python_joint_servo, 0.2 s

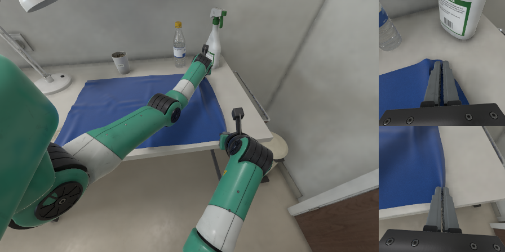R joints -48 71 38 -158 67 -28, 399 367 126, 18 71 -68, 97 -25 0, 2. L joints 48 68 41 157 61 28, 407 777 125, 23 76 -61, 96 -28 0, 4. Torso joints 61. Base. Head 80 50. Camera 214 76 553, 11 63 -77, 98 -17 0
right.servo_j([-0.837, 1.231, 0.670, -2.763, 1.171, -0.497])
right.gripper.move(0.002)
left.servo_j([0.840, 1.178, 0.711, 2.743, 1.059, 0.486])
left.gripper.move(0.004)
torso.move(0.061)
base.move(0.000, 0.000, 0.000)
head.move(1.396, 0.874)

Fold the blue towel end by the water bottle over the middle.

right.servo_j([-0.838, 1.223, 0.680, -2.766, 1.185, -0.494])
right.gripper.move(0.001)
left.servo_j([0.841, 1.168, 0.721, 2.749, 1.068, 0.482])
left.gripper.move(0.000)
